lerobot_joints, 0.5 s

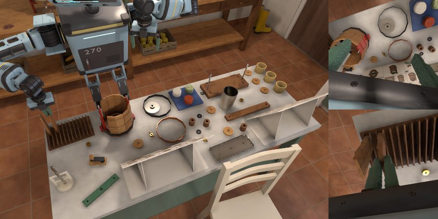R joints 117 77 -102 125 88 -85 45, 377 -363 165, 0 0 -100, -5 100 0, 6. L joints 142 44 -84 113 -56 106 -134, 361 186 429, 0 0 -100, 49 87 0, 110. Torso joints 458. Base. Camera 1258 -109 1094, -57 26 -78, 39 92 3
{"right_j1.pos": 117.4, "right_j2.pos": 76.8, "right_j3.pos": -102.5, "right_j4.pos": 124.8, "right_j5.pos": 88.3, "right_j6.pos": -84.9, "right_j7.pos": 45.3, "right_grip.pos": 6, "left_j1.pos": 142.4, "left_j2.pos": 44.1, "left_j3.pos": -83.5, "left_j4.pos": 113.3, "left_j5.pos": -56.3, "left_j6.pos": 105.8, "left_j7.pos": -134.2, "left_grip.pos": 100, "t1.pos": 457.8, "forward.pos": 0.0, "left.pos": 0.0, "turn_left.pos": 0.0}

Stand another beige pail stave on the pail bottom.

{"right_j1.pos": 126.4, "right_j2.pos": 75.9, "right_j3.pos": -104.1, "right_j4.pos": 125.1, "right_j5.pos": 93.9, "right_j6.pos": -89.1, "right_j7.pos": 45.6, "right_grip.pos": 0, "left_j1.pos": 142.9, "left_j2.pos": 44.0, "left_j3.pos": -83.2, "left_j4.pos": 113.2, "left_j5.pos": -56.0, "left_j6.pos": 106.1, "left_j7.pos": -134.1, "left_grip.pos": 100, "t1.pos": 455.5, "forward.pos": 0.0, "left.pos": 0.0, "turn_left.pos": 0.0}
